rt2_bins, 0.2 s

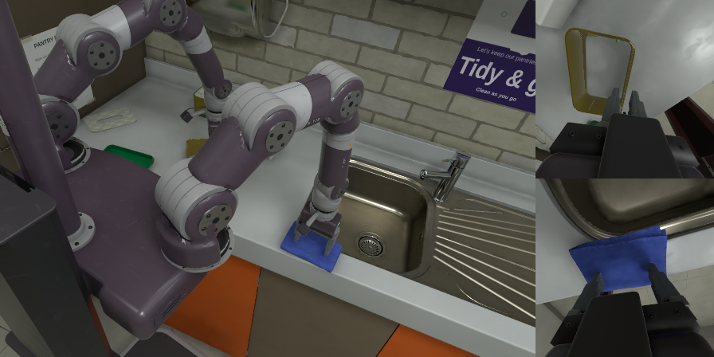R 398 -311 36, 0 0 -100, 7 -100 -1, 80. L 479 84 117, 2 2 -100, -76 -65 -3, 20. Base. Camera -259 -466 833, 67 33 -67, 52 -85 11

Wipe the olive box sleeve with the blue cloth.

0 128 129 119 128 128 128 38 128 128 128 128 128 128 200 128 128 128
